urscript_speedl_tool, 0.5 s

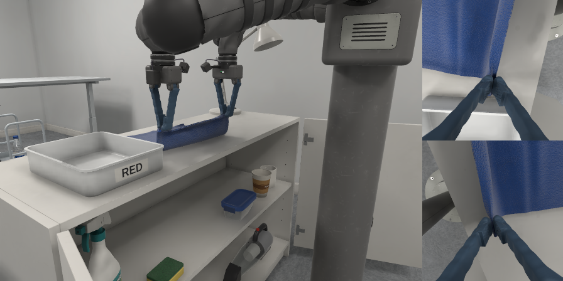R 55 169 994, 0 100 0, -75 0 66, 3. L -128 169 787, -1 100 1, 75 2 -66, 1. Camera 1035, 0 26 97, 100 0 0

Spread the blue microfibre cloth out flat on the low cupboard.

speedl(in_tool([-0.001, 0.198, -0.048, 0.00, 0.00, 0.00]), a=5) # right
rq_move(255) # right
speedl(in_tool([-0.001, -0.202, -0.039, 0.21, 0.00, 0.00]), a=5) # left
rq_move(255) # left
